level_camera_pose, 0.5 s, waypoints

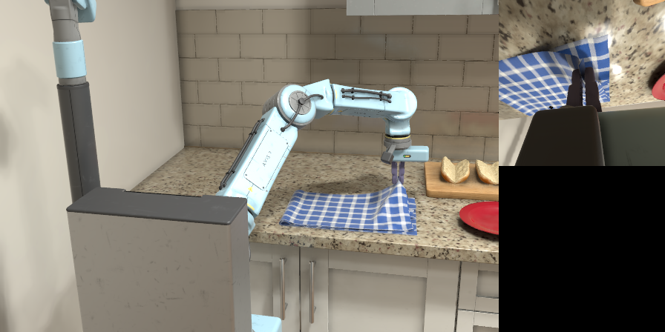R 368 562 1540, 3 100 -1, 96 -3 -27, 5. Base. Camera 1541, -1 32 95, 100 3 0
R592640635503600499596497473005 B500500500

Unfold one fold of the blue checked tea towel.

R590636636503600499596497473000
